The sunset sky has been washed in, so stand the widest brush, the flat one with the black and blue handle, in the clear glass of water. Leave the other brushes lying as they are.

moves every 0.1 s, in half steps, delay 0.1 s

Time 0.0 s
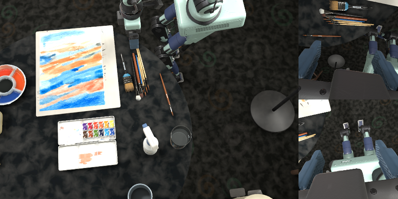C570 R468740477500600500489500599094e517686533 L489744399500600500489500599094e559683425

hold
L498504502500496500500
L495512503498490502500
L493526507495480503500
L489538509493470505500
L484548512491462507500
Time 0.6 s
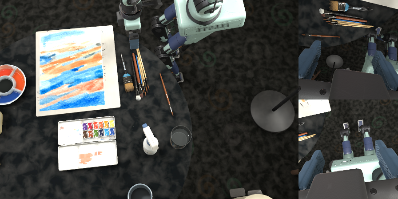C570 R468740477500600500489500599094e517686533 L488745399499600499484501599094e559683425

L480554513489458507500
L478556515489456509500
L480556515489456509500
L480556513489456509500
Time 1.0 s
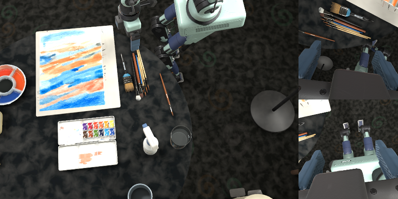C570 R468740477500600500489500599094e517686533 L485754401496600492461506592094e559683425

L482558512489456509500
L482558512489456507500
L484558512491456507460
L482556514491456509460
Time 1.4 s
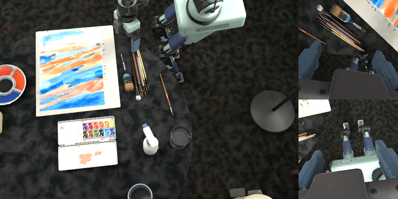C570 R468740477500600500489500599094e517686533 L482764404495599484438509578094e555684425

L484556512489456509460
L484554514489456509475
L486556512489454509500
L486556512491454509500
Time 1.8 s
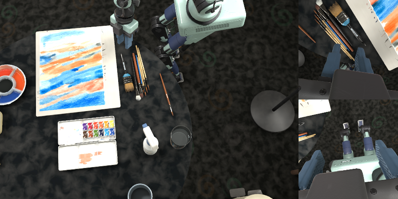C570 R468740477500600500489500599094e517686533 L479774406496597477419510558029e549685423

L488558511489454509500
L488560511489456507500
L488560511489456509500
L491560509489456509500
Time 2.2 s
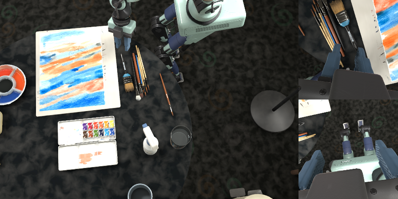C570 R468740477500600500489500599094e517686533 L477784408498595470406509534029e541688421

L493558509489454509500
L493558507489454509500
L493558507489454509500
L495558505491458507500
